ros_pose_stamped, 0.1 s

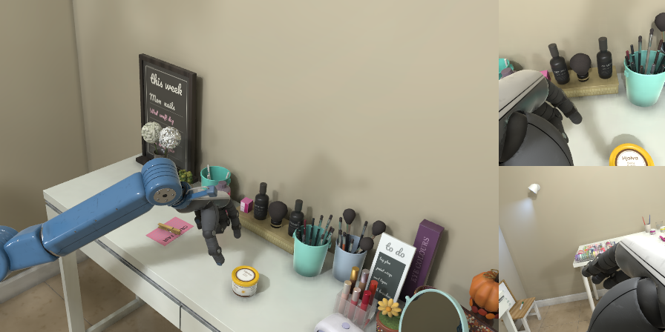R 630 24 263, 42 72 -55, 90 -30 30, 136, tips 21 -15 175, 30 148 177, 6 149 178, -18 150 173, -40 147 146. L 732 844 109, 39 13 -91, 33 -94 1, 65, tips 24 -7 177, 21 -124 178, 9 -62 105, -14 -57 94, -30 -56 84. Camera 1374 87 883, -54 69 -48, 76 65 8
right_pose: {position: {x: 0.6303, y: 0.0244, z: 0.2628}, orientation: {x: -0.670, y: -0.570, z: -0.449, w: 0.157}}
right_gripper: {position: 0.1363}
right_thumb: {thumb_x: 0.0212, thumb_y: -0.0154, thumb_z: 0.1753}
right_index: {index_x: 0.0299, index_y: 0.1484, index_z: 0.1770}
right_middle: {middle_x: 0.0056, middle_y: 0.1491, middle_z: 0.1780}
right_ring: {ring_x: -0.0178, ring_y: 0.1497, ring_z: 0.1727}
right_little: {little_x: -0.0399, little_y: 0.1470, little_z: 0.1459}
left_pose: {position: {x: 0.7316, y: 0.8438, z: 0.1090}, orientation: {x: -0.964, y: -0.165, z: -0.206, w: 0.031}}
left_gripper: {position: 0.0645}
left_thumb: {thumb_x: 0.0242, thumb_y: -0.0070, thumb_z: 0.1765}
left_index: {index_x: 0.0212, index_y: -0.1242, index_z: 0.1776}
left_middle: {middle_x: 0.0092, middle_y: -0.0615, middle_z: 0.1050}
left_ring: {ring_x: -0.0140, ring_y: -0.0570, ring_z: 0.0940}
left_little: {little_x: -0.0305, little_y: -0.0558, little_z: 0.0844}

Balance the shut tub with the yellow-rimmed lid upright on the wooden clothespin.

right_pose: {position: {x: 0.6302, y: 0.0246, z: 0.2629}, orientation: {x: -0.669, y: -0.571, z: -0.450, w: 0.157}}
left_pose: {position: {x: 0.7725, y: 0.8383, z: 0.0991}, orientation: {x: -0.963, y: -0.161, z: -0.215, w: 0.035}}
left_gripper: {position: 0.0632}
left_thumb: {thumb_x: 0.0210, thumb_y: -0.0085, thumb_z: 0.1766}
left_index: {index_x: 0.0212, index_y: -0.1244, index_z: 0.1775}
left_middle: {middle_x: 0.0092, middle_y: -0.0615, middle_z: 0.1051}
left_ring: {ring_x: -0.0141, ring_y: -0.0569, ring_z: 0.0940}
left_little: {little_x: -0.0302, little_y: -0.0559, little_z: 0.0847}
